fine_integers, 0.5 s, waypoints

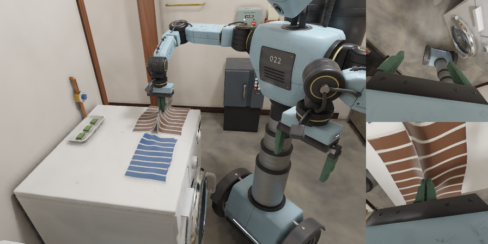R 390 -355 902, 1 0 -100, 68 -73 1, 2. L 375 299 1040, 0 0 -100, 0 -100 0, 110. Camera 838 515 1448, -45 -71 -54, -82 56 -5
39031,-35483,90178,29168,11516,197,230,37490,29862,104048,31415,21,-4,11000

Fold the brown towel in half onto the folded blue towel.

35099,-29353,97640,28987,11983,58,0,37518,29844,104032,31414,14,-7,11000
